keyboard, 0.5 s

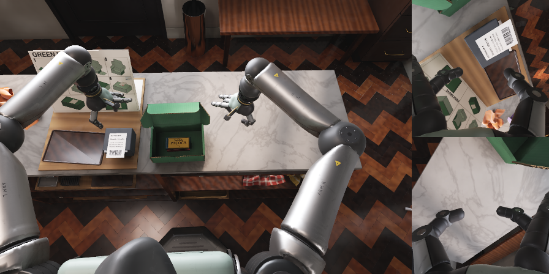R 126 868 469, -9 99 6, -76 -11 64, 50, tips 0 -35 131, 23 101 130, 0 33 132, -23 101 131. L -376 866 467, 3 99 -10, -54 -7 -84, 69, tips 0 51 145, 23 -101 131, 0 -36 138, -23 -102 129. Base. Camera 1940, 1 92 40, 100 -1 0

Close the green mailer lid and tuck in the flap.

R> a26 f9 w40 k10 e13 l4 x1 L> d73 f23 w38 k1 q1 x17 thumb 0 -9 -12 middle 0 0 -1
